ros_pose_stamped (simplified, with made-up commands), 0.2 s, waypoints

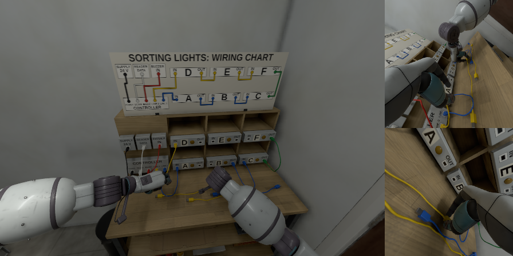R 696 -188 30, 6 -47 -88, 100 6 4, 3, tips 21 41 153, 24 72 155, 9 56 78. L 613 138 138, 55 -16 -82, -33 87 -38, 11, tips 22 -36 153, 24 -80 155, 9 -55 93. Base. Head 0 29. Camera 157 0 695, 88 0 -48, 0 -100 0
right_pose: {position: {x: 0.6965, y: -0.1882, z: 0.0301}, orientation: {x: 0.669, y: 0.701, z: -0.153, w: 0.192}}
right_gripper: {position: 0.0033}
right_thumb: {thumb_x: 0.0206, thumb_y: 0.0405, thumb_z: 0.1531}
right_index: {index_x: 0.0241, index_y: 0.0722, index_z: 0.1548}
right_middle: {middle_x: 0.0091, middle_y: 0.0561, middle_z: 0.0784}
left_pose: {position: {x: 0.6126, y: 0.1379, z: 0.1381}, orientation: {x: -0.216, y: 0.930, z: -0.145, w: 0.260}}
left_gripper: {position: 0.0106}
left_thumb: {thumb_x: 0.0216, thumb_y: -0.0360, thumb_z: 0.1533}
left_index: {index_x: 0.0235, index_y: -0.0796, index_z: 0.1547}
left_middle: {middle_x: 0.0086, middle_y: -0.0546, middle_z: 0.0927}
base: {forward: 0.0000, left: 0.0000, turn_left: 0.000}
head: {pan: -0.001, tilt: 0.501}

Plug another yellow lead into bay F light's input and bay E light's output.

right_pose: {position: {x: 0.6992, y: -0.1958, z: 0.0398}, orientation: {x: 0.667, y: 0.706, z: -0.149, w: 0.187}}
right_gripper: {position: 0.0000}
right_thumb: {thumb_x: 0.0217, thumb_y: 0.0467, thumb_z: 0.1519}
right_index: {index_x: 0.0251, index_y: 0.0660, index_z: 0.1532}
right_middle: {middle_x: 0.0091, middle_y: 0.0561, middle_z: 0.0794}
left_pose: {position: {x: 0.6122, y: 0.1376, z: 0.1377}, orientation: {x: -0.216, y: 0.930, z: -0.147, w: 0.257}}
left_thumb: {thumb_x: 0.0216, thumb_y: -0.0356, thumb_z: 0.1533}
left_index: {index_x: 0.0234, index_y: -0.0795, index_z: 0.1547}
left_middle: {middle_x: 0.0086, middle_y: -0.0546, middle_z: 0.0929}
base: {forward: -0.0003, left: -0.0003, turn_left: 0.000}
